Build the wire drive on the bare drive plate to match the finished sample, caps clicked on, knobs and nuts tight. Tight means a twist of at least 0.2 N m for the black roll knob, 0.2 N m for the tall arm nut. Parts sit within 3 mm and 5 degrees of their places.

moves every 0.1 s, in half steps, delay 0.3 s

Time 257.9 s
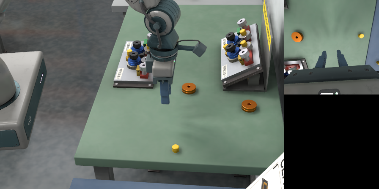C537 R507682472501600500486500401031e447563491

R509520439
R505512470
R502504490
hold
hold
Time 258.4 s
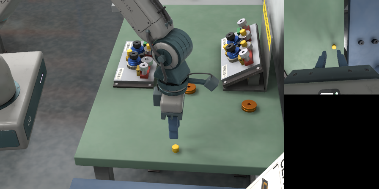C537 R510687448501600500486500401031e453569481

R500516500
R498534499
R498544499
R500542500
R498534499
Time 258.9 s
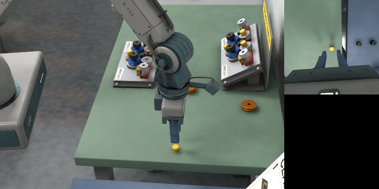C537 R510689448501600500486500401031e454571480

R498524499
hold
hold
hold
R500500500
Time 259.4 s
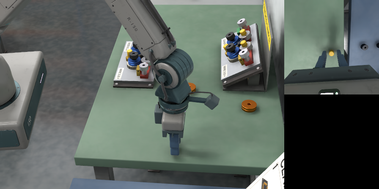C537 R510697448501600500486500401031e458574478

R500500500500500500478
hold
hold
hold
R502496501
R499476508
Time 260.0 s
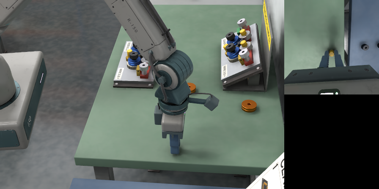C537 R510697448501600500486500401016e457574478

R496452522
R489442556
R484448590
R478460614e458462569
R478468620e460468568
R477476622e462474563
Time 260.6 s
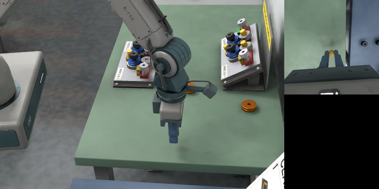C537 R509688455501600500486500401016e451567485

R477482622e465478557
R477486622e465482555
R479488623e468488554
R478492625
R477494624
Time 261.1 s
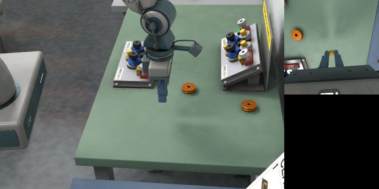C537 R503681486501600500486500401016e441560502

R477498624
R477500622
R480506617
R482510605
R486516578
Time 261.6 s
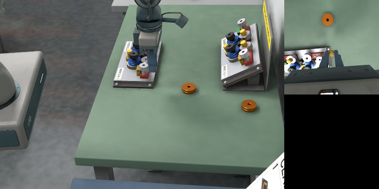C537 R497680518501600500486500401016e434559515

R492520548
R497514523
hold
hold
R499500497
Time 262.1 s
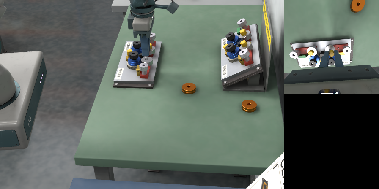C537 R494684539501600500486500401016e433562524

hold
R500504500
R500506500
R500510500
R498510499
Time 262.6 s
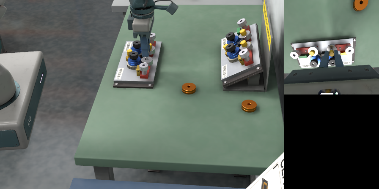C537 R494684539501600500486500401016e433562524

R498512499
R500512500498500499500
R500514500
R500512500
R500510500
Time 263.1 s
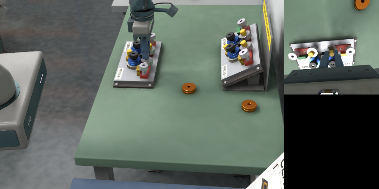C537 R493687539501600500486500401016e434563524

R500512500
R500506500
R500502500
R500496500
R500494500
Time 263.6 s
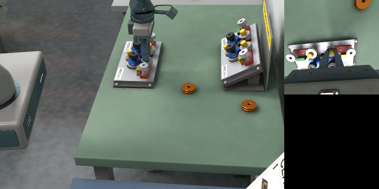C537 R494687539501600499486500401016e435564525

hold
hold
R500500500
hold
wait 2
R498500499500500500538
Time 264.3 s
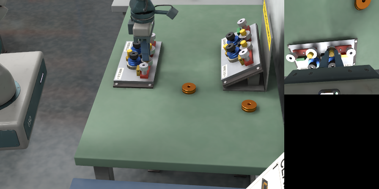C537 R494687539501600500486500401016e435564525

hold
hold
hold
R500496500
R500476500
R501452503
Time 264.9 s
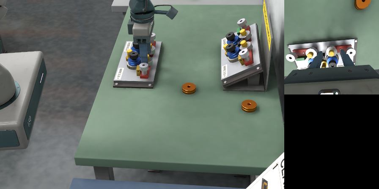C537 R493687539501600499486500401054e435564525

R506432507
R513428511
R519444518502498501500
R522468520
R516486515
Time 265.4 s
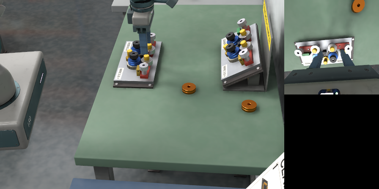C537 R495675540501600500486500401054e429559522

hold
R500500500
hold
hold
hold
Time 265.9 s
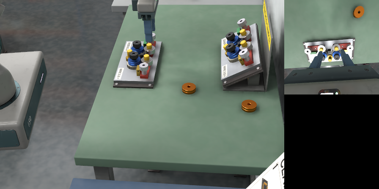C537 R498671543501600500487500401054e429559522

hold
hold
hold
hold
hold
